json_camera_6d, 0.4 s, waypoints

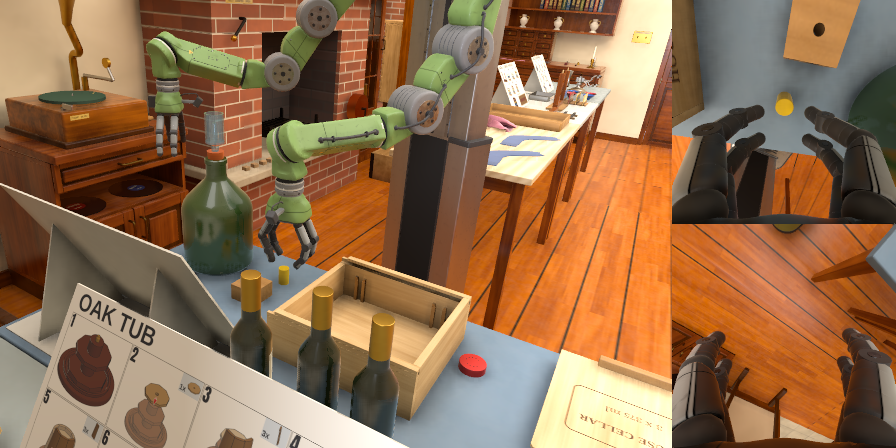R -462 -224 1436, -6 92 40, 11 40 -91, 126, tips 18 -74 147, 18 74 147, -18 74 147, -18 -74 147. L -105 70 1114, -6 91 41, -92 -20 33, 44, tips 18 30 147, 18 -30 147, -18 -30 147, -18 31 146. Base. Camera 1336, 6 -91 -40
{"right": {"position": [-0.462, -0.224, 1.436], "rotation": [0.993, 0.010, 0.122, 0.107, 0.401, -0.910], "gripper": 0.126, "thumb": [0.018, -0.074, 0.147], "index": [0.018, 0.074, 0.147], "middle": [-0.018, 0.074, 0.147], "ring": [-0.018, -0.074, 0.147]}, "left": {"position": [-0.105, 0.070, 1.114], "rotation": [-0.378, 0.358, -0.854, -0.924, -0.201, 0.325], "gripper": 0.044, "thumb": [0.018, 0.030, 0.147], "index": [0.018, -0.030, 0.147], "middle": [-0.018, -0.030, 0.147], "ring": [-0.018, 0.031, 0.146]}, "base": [0.000, 0.000, 0.000]}

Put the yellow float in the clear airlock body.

{"right": {"position": [-0.462, -0.223, 1.436], "rotation": [0.993, 0.010, 0.122, 0.107, 0.402, -0.909], "gripper": 0.126, "thumb": [0.018, -0.074, 0.147], "index": [0.018, 0.074, 0.147], "middle": [-0.018, 0.074, 0.147], "ring": [-0.018, -0.074, 0.147]}, "left": {"position": [-0.106, 0.089, 1.123], "rotation": [-0.379, 0.354, -0.855, -0.923, -0.207, 0.323], "gripper": 0.044, "thumb": [0.019, 0.031, 0.146], "index": [0.018, -0.031, 0.146], "middle": [-0.018, -0.031, 0.147], "ring": [-0.018, 0.031, 0.146]}, "base": [0.000, 0.000, 0.000]}
